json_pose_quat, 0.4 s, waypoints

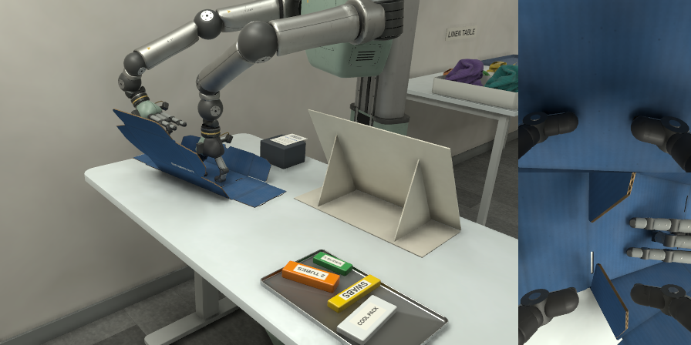R 601 -178 833, -36 49 -79, -47 63 61, 40, tips 0 -29 128, 23 101 130, 0 28 131, -23 100 131. L 483 -3 753, 1 -1 -100, -46 89 -1, 40, tips 0 30 128, 23 -102 130, 0 -28 130, -23 -101 130. Base. Camera 822 1364 1361, -32 -87 -38, -94 34 2
{"right": {"position": [0.601, -0.178, 0.833], "rotation": [0.100, 0.298, -0.898, -0.308], "gripper": 0.040, "thumb": [0.000, -0.029, 0.128], "index": [0.023, 0.101, 0.130], "middle": [0.000, 0.028, 0.131], "ring": [-0.023, 0.100, 0.131]}, "left": {"position": [0.483, -0.003, 0.753], "rotation": [0.004, -0.235, 0.972, -0.006], "gripper": 0.040, "thumb": [0.000, 0.030, 0.128], "index": [0.023, -0.102, 0.130], "middle": [0.000, -0.028, 0.130], "ring": [-0.023, -0.101, 0.130]}, "base": [0.000, 0.000, 0.000]}

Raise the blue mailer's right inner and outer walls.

{"right": {"position": [0.581, -0.239, 0.836], "rotation": [0.087, 0.274, -0.914, -0.287], "thumb": [0.000, -0.030, 0.129], "index": [0.023, 0.103, 0.128], "middle": [0.000, 0.029, 0.130], "ring": [-0.023, 0.103, 0.128]}, "left": {"position": [0.481, -0.002, 0.739], "rotation": [0.001, -0.233, 0.972, -0.001], "gripper": 0.065, "thumb": [0.000, 0.036, 0.132], "index": [0.023, -0.104, 0.128], "middle": [0.000, -0.047, 0.138], "ring": [-0.023, -0.103, 0.128]}}
